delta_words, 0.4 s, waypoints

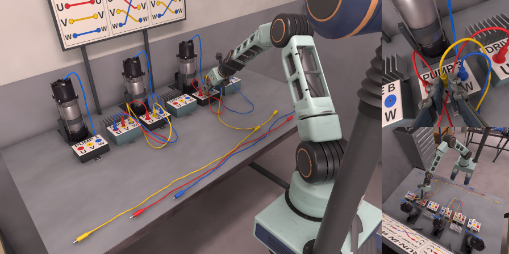R 55 642 1261, -36 72 59, 85 -1 53, 11. Base. Camera 715, -2 56 83, 100 4 0

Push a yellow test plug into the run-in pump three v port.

R right 1 down 21 near 4 tipnear 1 close 11 B500500500
